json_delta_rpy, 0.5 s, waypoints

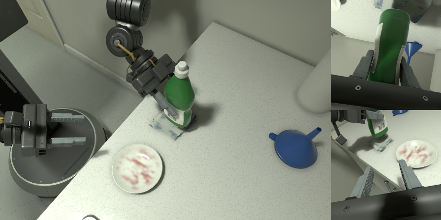R 507 6 111, 61 68 -41, 74 -67 -1, 50. L 667 202 115, 86 -10 -50, 12 99 0, 46. Camera 824 -94 651, -29 42 -86, 82 57 1

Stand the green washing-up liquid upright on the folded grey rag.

{"right": {"position": {"x": -0.1, "y": -0.5, "z": 0.1}, "rotation": {"roll": 0.0, "pitch": 0.0, "yaw": -0.1}}, "left": {"position": {"x": -8.7, "y": 4.0, "z": -29.2}, "rotation": {"roll": 0.0, "pitch": 0.0, "yaw": -0.4}, "grip": 0.33}}
